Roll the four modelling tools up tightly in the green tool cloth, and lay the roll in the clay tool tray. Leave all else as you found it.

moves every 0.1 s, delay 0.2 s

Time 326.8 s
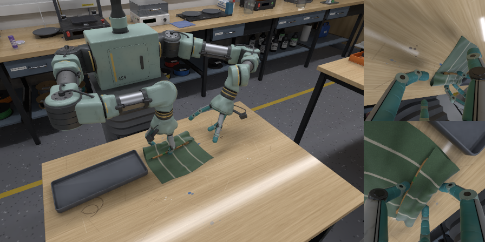C537 R479647412494599511447488584065t500458647i534522646m468521646e417584382 L524645431460588476507476403111t500596640i498502639m421454643e573600511

R499497500505500503500
R499497499504500502500i501498500
R499498499504500502500
R499498499503500502500
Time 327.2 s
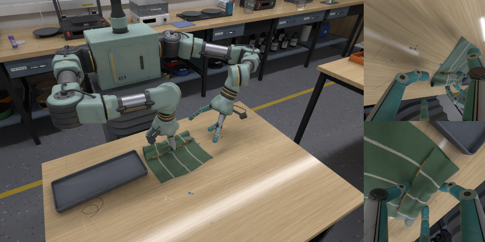C537 R479646412490598517447480583064t500459647i534522646m467521646e418584382 L524645431460588476507476403111t500596640i498502639m421454643e573600511

R499498500
R499498500502500501500
hold
hold
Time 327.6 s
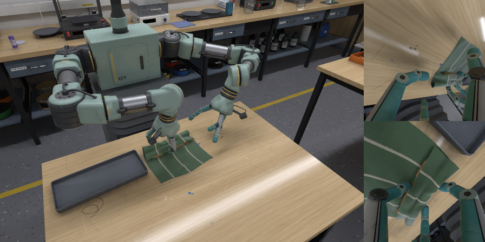C537 R480645412488597520448477582064t500460647i534521646m467521646e419584383 L524645431460588476507476403111t500596640i498502639m421454643e573600511

hold
Rt500505500i498497500m502497500
R499498501501500501500t500505499
Ri497497499m503497499
R499499500501500501500t500505499i497497499m503497499
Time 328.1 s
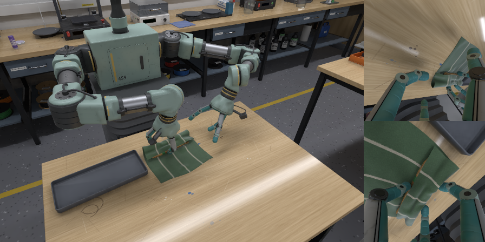C537 R480645412487597521448476582063t500460647i534521646m467521646e419584383 L524645431460588476507476403111t500596640i498502639m421454643e573600511

hold
Rm502497500
hold
hold
